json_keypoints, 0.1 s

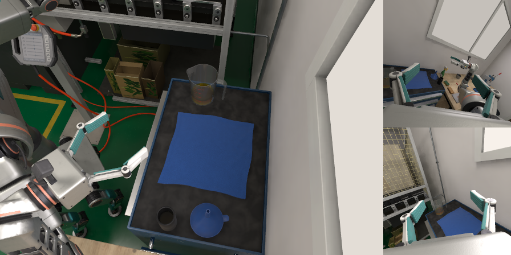R 369 -532 438, 97 22 -10, 22 -97 4, 127. L 353 -50 531, 20 -98 -7, -95 -21 25, 144. Camera 335 -862 949, 28 43 -86, 83 -56 -1
{"right": {"points": [253.0, -558.7, 449.8, 353.0, -460.9, 434.8, 385.9, -603.8, 440.4]}, "left": {"points": [329.1, 67.4, 539.6, 275.4, -67.1, 551.6, 430.5, -32.6, 511.0]}}

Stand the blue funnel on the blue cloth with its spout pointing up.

{"right": {"points": [257.3, -579.7, 427.4, 363.7, -508.7, 397.4, 380.6, -614.2, 397.8]}, "left": {"points": [329.1, 67.2, 539.5, 275.4, -67.3, 551.5, 430.5, -32.8, 510.9]}}
